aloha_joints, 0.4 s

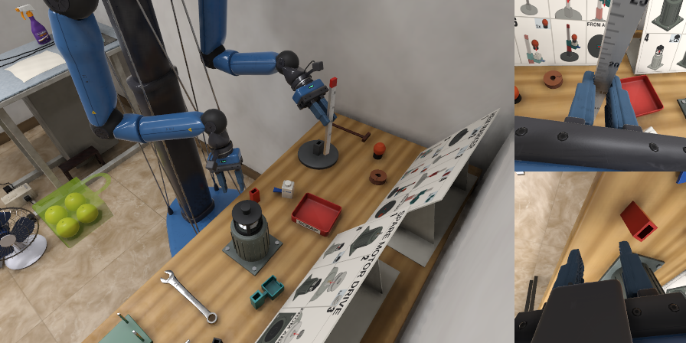R joints -37 -17 114 -15 -88 -93, 344 -88 80, 28 -11 -95, 75 65 15, 46. L joints 7 -21 125 24 -47 153, 495 200 238, 86 -19 -47, -22 -98 -1, 17. Torso joints 785. Base. Camera 898 -498 855, -50 47 -72, 74 67 -8
[0.120, -0.358, 2.190, 0.416, -0.817, 2.677, 0.19, -0.646, -0.289, 1.983, -0.259, -1.527, -1.627, 0.49, 0.785, 0.000, 0.000, 0.000]

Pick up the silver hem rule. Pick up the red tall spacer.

[0.120, -0.359, 2.191, 0.417, -0.815, 2.676, 0.00, -0.508, -0.271, 1.993, -0.039, -1.574, -1.568, 0.46, 0.785, 0.000, 0.000, 0.000]
